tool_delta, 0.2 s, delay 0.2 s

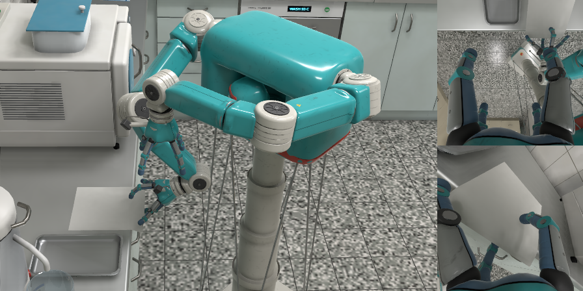R -191 1245 1413, -88 47 -6, -6 1 100, 126, tips 0 -98 106, 30 0 123, 0 99 106, -30 0 123. L -101 939 1240, 0 100 0, -75 0 66, 126, tips 0 73 123, 73 0 123, 0 -73 123, -73 0 123. Camera 1263, 3 58 81, 100 -5 0

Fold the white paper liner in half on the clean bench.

R502500496500500500500t500500501i495500500m500500500r505500500 L500500500
